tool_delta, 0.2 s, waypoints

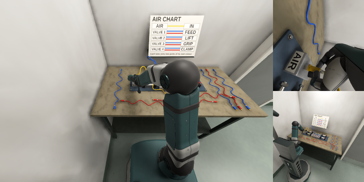R -12 546 629, 32 61 72, -91 0 41, 2, tips 17 34 107, 18 55 109, 6 45 62. Base. Head 0 49. Camera 1473, 0 75 66, 100 0 0

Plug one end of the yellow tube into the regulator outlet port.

R499500499500500500498t500506496i502493496m500499499 E500500
